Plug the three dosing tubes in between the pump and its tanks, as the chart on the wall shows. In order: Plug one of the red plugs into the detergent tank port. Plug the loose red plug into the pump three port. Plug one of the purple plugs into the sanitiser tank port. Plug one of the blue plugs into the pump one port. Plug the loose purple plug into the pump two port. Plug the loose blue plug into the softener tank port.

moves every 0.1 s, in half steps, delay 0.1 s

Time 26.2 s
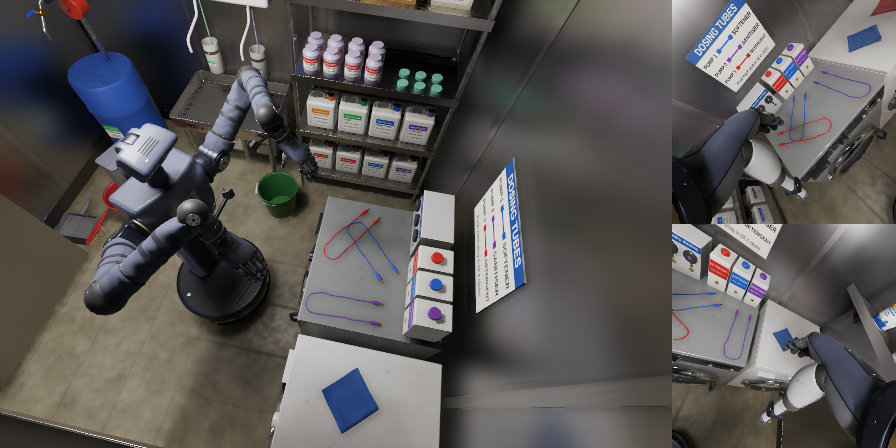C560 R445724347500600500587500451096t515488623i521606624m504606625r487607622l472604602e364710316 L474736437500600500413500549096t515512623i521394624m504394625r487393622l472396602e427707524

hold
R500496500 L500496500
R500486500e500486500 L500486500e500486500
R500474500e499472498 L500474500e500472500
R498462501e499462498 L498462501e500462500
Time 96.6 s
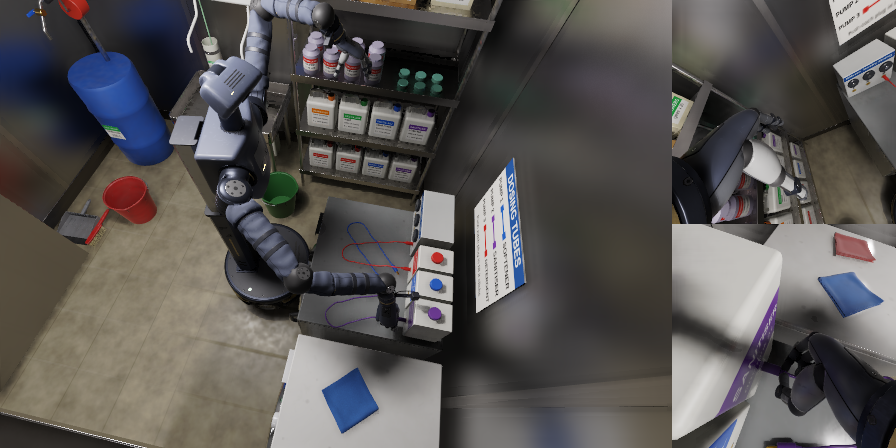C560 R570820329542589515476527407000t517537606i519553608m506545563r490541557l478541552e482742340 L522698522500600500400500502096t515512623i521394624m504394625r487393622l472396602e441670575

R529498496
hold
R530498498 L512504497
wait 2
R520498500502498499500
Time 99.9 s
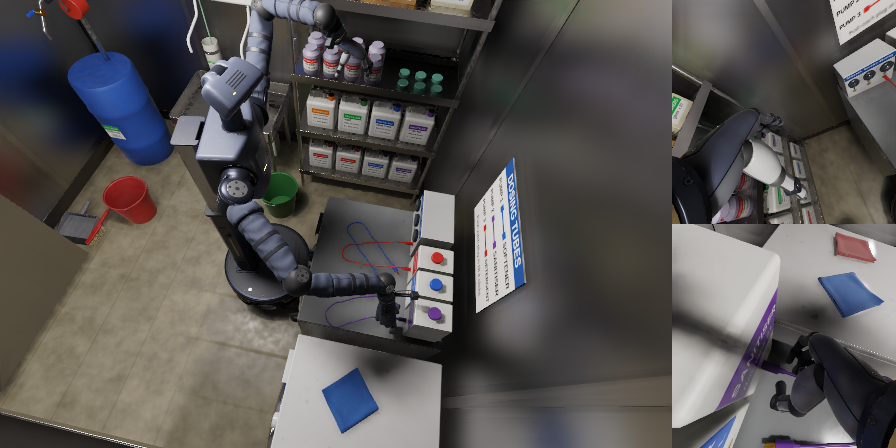C560 R569818330542589516477527407017t517524606i517570607m506544574r490540566l479539558e480741338 L524698522500600500400500501096t515512623i521394624m504394625r487393622l472396602e441670575

R457446521498484501500
R452444530494472502500
R450450541493460505500
R452458549492454506500
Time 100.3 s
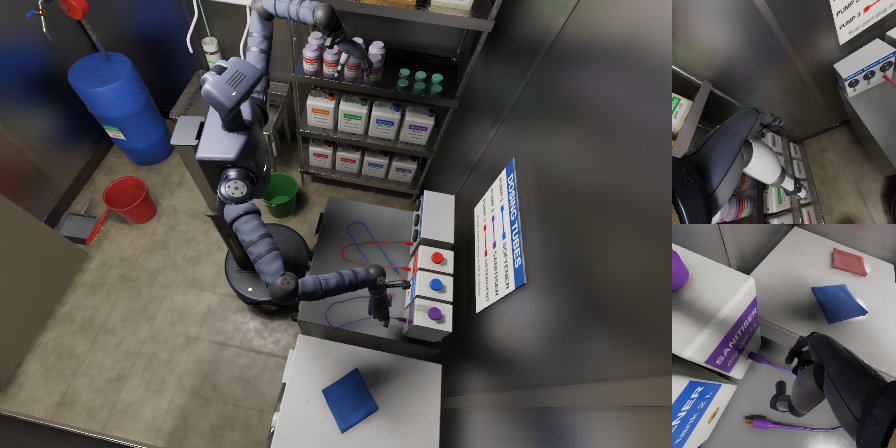C560 R560808334539590518489524404017t517524606i517569607m506544574r490540566l478539559e470735329 L523698522500600500400500501096t515512623i521394624m504394625r487393622l472396602e441670575

R452462556491448504500
R454466559491446504500
R455468561490446502500
R455472561489444500500e461482484
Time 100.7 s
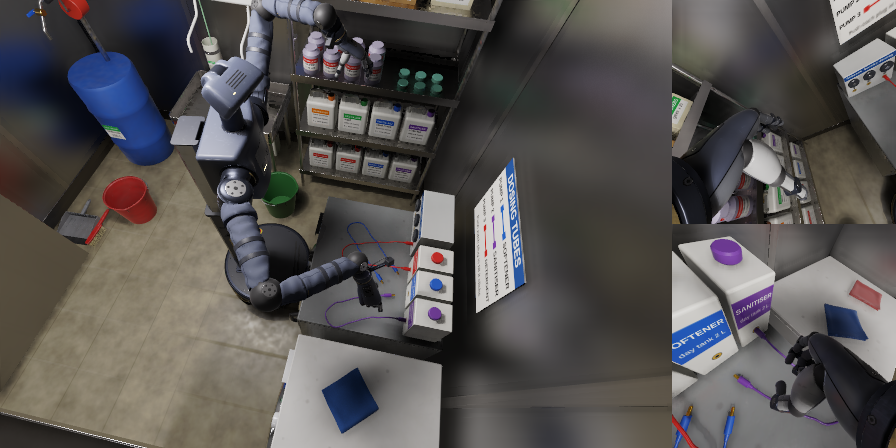C560 R549799346528593524525517405017t517524606i517569607m506544574r490540566l478539559e459730323 L523698522500600500400500501096t515512623i521394624m504394625r487393622l472396602e441670575

R455474561489444500500e461484486
R455474561488446498500e461486486
R452474560490446498500
R453472562490448498500
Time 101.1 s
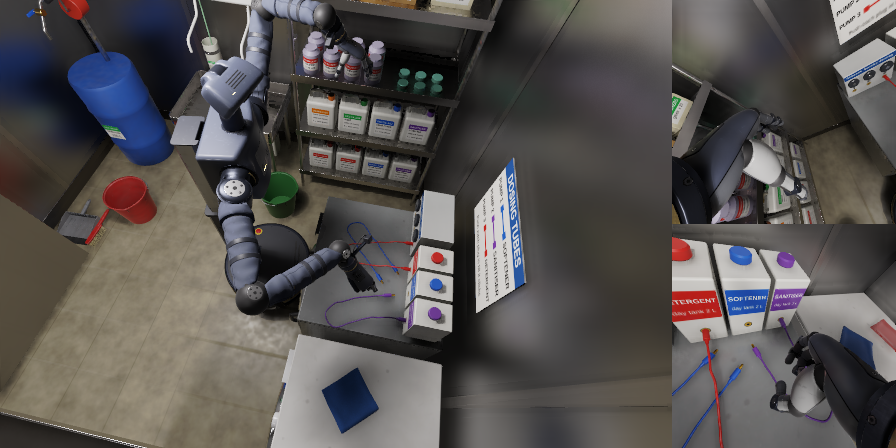C560 R538793360518595525563509423017t517524606i517569607m506544574r490540566l478539559e450727320 L523698522500600500400500501096t515512623i521394624m504394625r487393622l472396602e441670575

R451472563491452495500
R451476563494460496500
R451478563495466498500
R459480555497474497500
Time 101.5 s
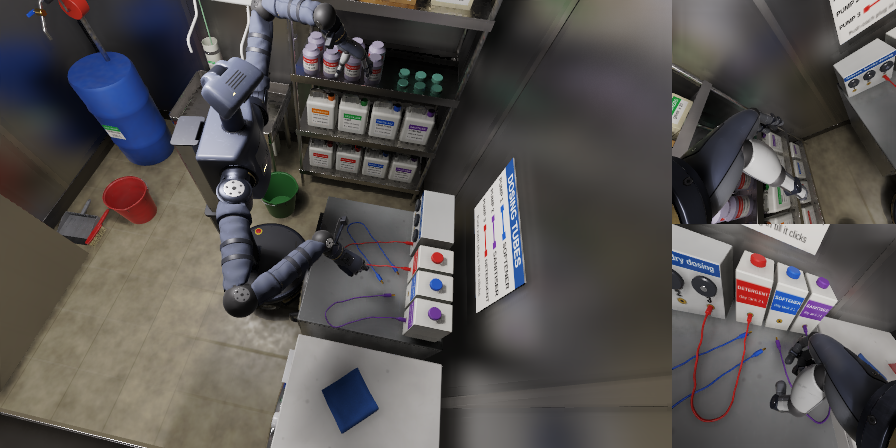C560 R528788372512596524585502447017t517524606i517569607m506544574r490540566l478539559e443726319 L523698522500600500400500501096t515512623i521394624m504394625r487393622l472396602e441670575

R471482539499484498500
R485488520500492500500
R496494506500496500500
hold
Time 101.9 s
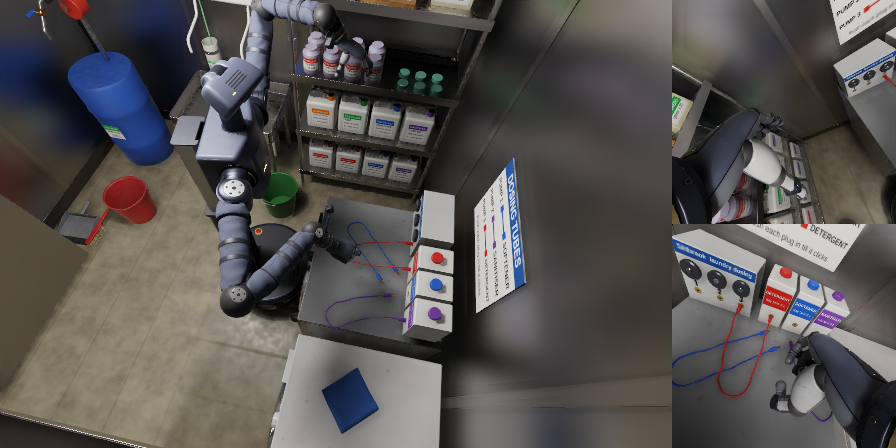C560 R520783383510597523592500462017t517524606i517569607m506544574r490540566l478539559e442725318 L523698522500600500400500501096t515512623i521394624m504394625r487393622l472396602e441670575

hold
hold
B496500500
B484500500
